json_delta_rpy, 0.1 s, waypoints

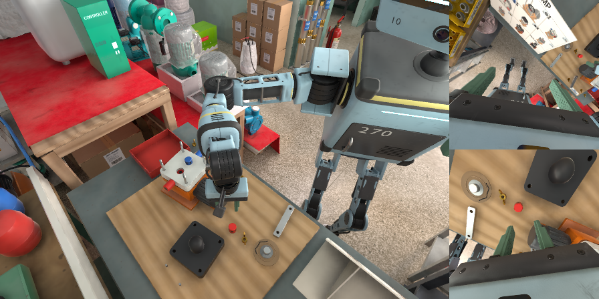R 454 -459 133, -1 0 -100, 31 -95 0, 40. L 432 -20 479, 0 0 -100, 0 -100 0, 110. Base. Camera 782 -348 772, -64 -22 -74, -28 96 -3

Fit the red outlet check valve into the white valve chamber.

{"right": {"position": {"x": 7.2, "y": 9.7, "z": -24.9}, "rotation": {"roll": 0.1, "pitch": -0.3, "yaw": -1.3}}, "left": {"position": {"x": -0.5, "y": 0.0, "z": 0.7}, "rotation": {"roll": 0.1, "pitch": 0.0, "yaw": 0.0}}, "base": {"forward": 0.3, "left": 0.0, "turn_left": 0.0}}
